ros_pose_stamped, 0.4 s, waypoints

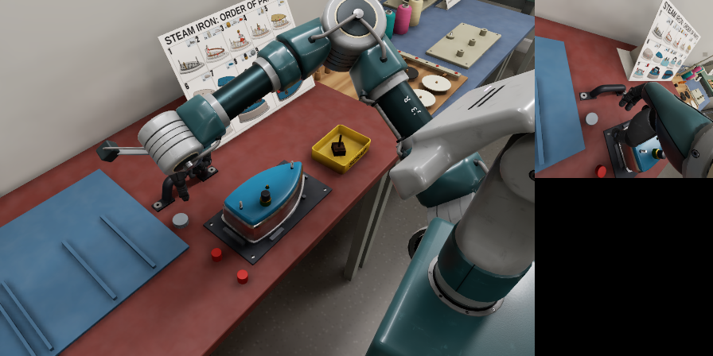R 542 -48 128, -1 0 -100, 61 -79 -1, 44, tips 15 17 124, 24 76 125, 6 76 125, -10 40 66, -22 39 60. Base. Camera 113 308 707, 38 -57 -72, -83 -56 0
pose: {position: {x: 0.5424, y: -0.0476, z: 0.1277}, orientation: {x: -0.946, y: -0.323, z: 0.004, w: 0.003}}
gripper: {position: 0.0437}
thumb: {thumb_x: 0.0152, thumb_y: 0.0173, thumb_z: 0.1241}
index: {index_x: 0.0236, index_y: 0.0761, index_z: 0.1253}
middle: {middle_x: 0.0060, middle_y: 0.0759, middle_z: 0.1248}
ring: {ring_x: -0.0099, ring_y: 0.0401, ring_z: 0.0659}
little: {little_x: -0.0217, little_y: 0.0386, little_z: 0.0600}
base: {forward: 0.0000, left: 0.0000, turn_left: 0.000}

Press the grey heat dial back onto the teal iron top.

pose: {position: {x: 0.5577, y: -0.0383, z: 0.1068}, orientation: {x: -0.887, y: -0.462, z: 0.003, w: 0.005}}
thumb: {thumb_x: 0.0150, thumb_y: 0.0176, thumb_z: 0.1241}
index: {index_x: 0.0235, index_y: 0.0763, index_z: 0.1250}
middle: {middle_x: 0.0060, middle_y: 0.0760, middle_z: 0.1248}
ring: {ring_x: -0.0099, ring_y: 0.0401, ring_z: 0.0653}
little: {little_x: -0.0216, little_y: 0.0386, little_z: 0.0601}
